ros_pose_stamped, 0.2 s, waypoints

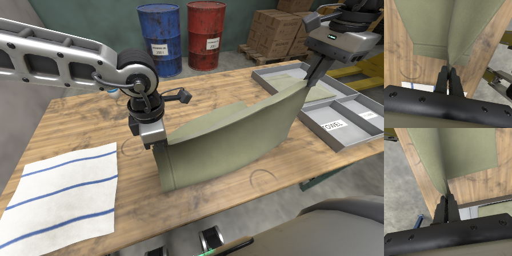R 356 -432 262, 0 0 -100, 100 0 0, 4. L 351 -4 145, 0 0 -100, -100 0 0, 6. Base. Head -17 49. Camera 114 -23 470, 63 -20 -75, -30 -95 0
right_pose: {position: {x: 0.3564, y: -0.4323, z: 0.2616}, orientation: {x: 0.707, y: 0.707, z: 0.000, w: 0.001}}
right_gripper: {position: 0.0037}
left_pose: {position: {x: 0.3514, y: -0.0044, z: 0.1445}, orientation: {x: 0.706, y: -0.708, z: 0.001, w: 0.001}}
left_gripper: {position: 0.0059}
base: {forward: 0.0000, left: 0.0000, turn_left: 0.000}
head: {pan: -0.301, tilt: 0.850}

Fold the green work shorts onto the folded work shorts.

right_pose: {position: {x: 0.3566, y: -0.4325, z: 0.2618}, orientation: {x: 0.708, y: 0.707, z: 0.000, w: 0.000}}
right_gripper: {position: 0.0007}
left_pose: {position: {x: 0.3517, y: -0.0042, z: 0.1445}, orientation: {x: 0.706, y: -0.708, z: 0.001, w: 0.001}}
left_gripper: {position: 0.0073}
